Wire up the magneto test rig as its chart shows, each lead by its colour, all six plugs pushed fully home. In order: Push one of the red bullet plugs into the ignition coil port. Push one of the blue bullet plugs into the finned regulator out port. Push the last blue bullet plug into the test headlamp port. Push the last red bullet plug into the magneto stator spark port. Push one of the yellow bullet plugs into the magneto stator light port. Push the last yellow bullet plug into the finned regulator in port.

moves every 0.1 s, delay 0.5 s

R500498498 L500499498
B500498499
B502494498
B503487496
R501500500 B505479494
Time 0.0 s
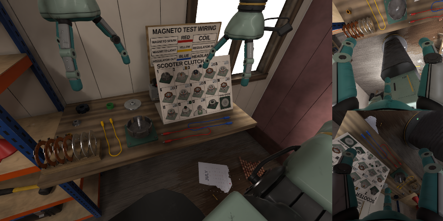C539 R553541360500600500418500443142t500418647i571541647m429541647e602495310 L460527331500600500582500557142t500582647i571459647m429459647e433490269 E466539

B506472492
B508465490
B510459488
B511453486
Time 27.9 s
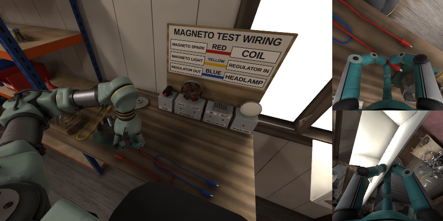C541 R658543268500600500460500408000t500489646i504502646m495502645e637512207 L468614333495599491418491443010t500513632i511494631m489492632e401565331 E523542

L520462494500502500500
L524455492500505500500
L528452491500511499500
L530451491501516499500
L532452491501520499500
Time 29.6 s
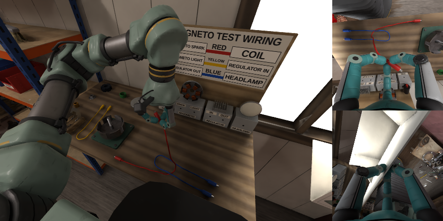C541 R658543268500600500460500408000t500489646i504502646m495502645e636512207 L503569325494600497401495508010t500513632i511494631m489492632e442532346 E523542

L535455508500527498500
L533456512500526498500
L530455517500525497500
L527456522500523497500
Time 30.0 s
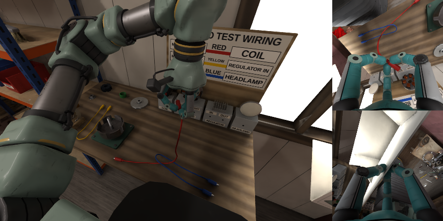C541 R658543268500600500460500408000t500489646i504502646m495502645e636512207 L515557325496600499407497537010t500513632i511494631m489492632e454519343 E523542

L523456527500521497500
L519459531501515498500
L516463533501509499500
L512469531m503503498
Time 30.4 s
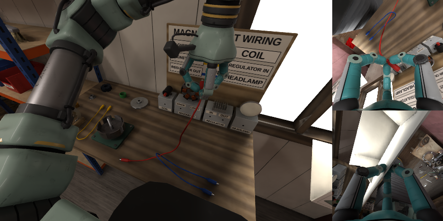C541 R658543268500600500460500408000t500489646i504502646m495502645e636512207 L528541328498600499425499566010t500513632i511494631m490492632e463506336 E523542

L508476527t500497499i499501500m504504497
L503484517i498501499
Lt500498499i500501500m502503498
Li501500500
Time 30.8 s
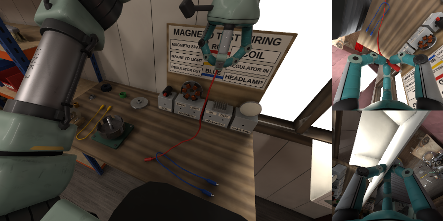C541 R658543268500600500460500408000t500489646i504502646m495502645e636512207 L535530336500600499438501579010t500513632i511494631m490492632e470495328 E523542

hold
hold
hold
hold
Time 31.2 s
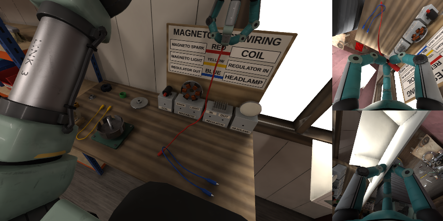C541 R658543268500600500460500408000t500489646i504502646m495502645e636512207 L538522345500600499440500580009t500513632i510494630m490492632e476491323 E523542

hold
hold
hold
hold
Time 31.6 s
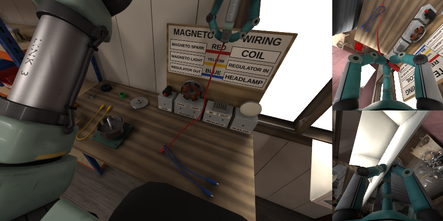C541 R658543268500600500460500408000t500489646i504502646m495502645e636512207 L538522345500600500440500580009t500513632i511494631m490492632e477491323 E523542

hold
L494492498
L490485496
L486478495
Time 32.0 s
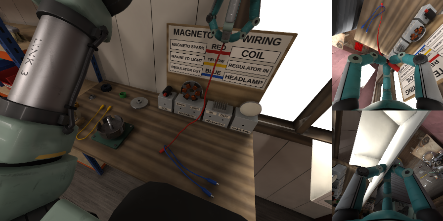C541 R658543268500600500460500408000t500489646i504502646m495502645e636512207 L538522345500600500440500580009t500513632i511494631m490492632e477491323 E523542

L484475493
L483475493
L482476494
L480478495
L478479496
L476481496
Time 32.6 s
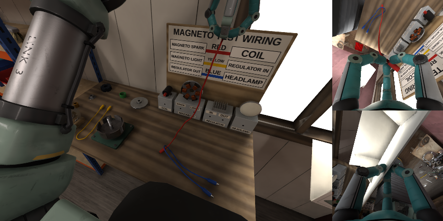C541 R658543268500600500460500408000t500489646i504502646m495502645e636512207 L535518344500600500440500580009t500513632i511494631m490492632e475488320 E523542

L475482496
L476484497e489487487
L477486497e490488487
L484490498m502504498e495491489
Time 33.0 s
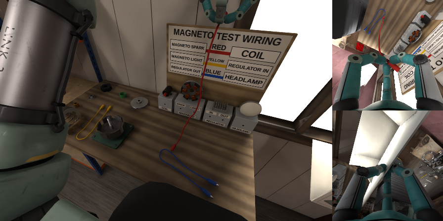C541 R658543268500600500460500408000t500489646i504502646m495502645e636512207 L530510343500600500440500580009t500513632i511494631m490492632e472483316 E523542

hold
hold
hold
hold
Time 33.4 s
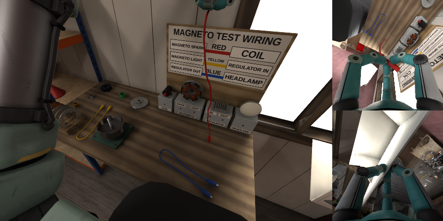C541 R658543268500600500460500408000t500489646i504502646m495502645e636512207 L523505342500600500440500580009t500513632i511494631m490492632e467479312 E523542

hold
hold
hold
hold
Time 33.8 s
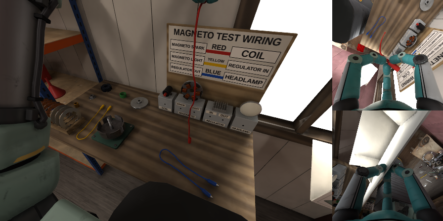C541 R658543268500600500460500408000t500489646i504502646m495502645e636512207 L521503342500600500440500580009t500513632i511494631m490492632e466478311 E523542

hold
hold
hold
hold
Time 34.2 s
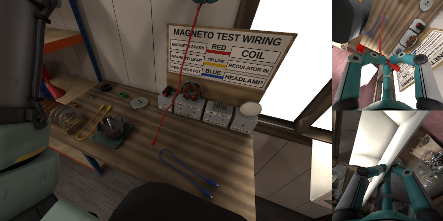C541 R658543268500600500460500408000t500489646i504502646m495502645e636512207 L520503342500600500440500580009t500513632i511494631m490492632e466477310 E523542

hold
hold
hold
hold
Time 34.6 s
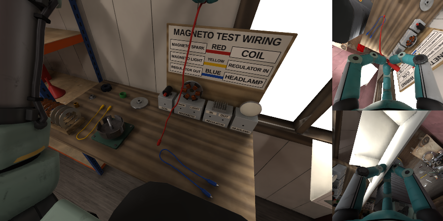C541 R658543268500600500460500408000t500489646i504502646m495502645e636512207 L520503342500600500440500580009t500513632i511494631m490492632e466477310 E523542

hold
hold
hold
hold
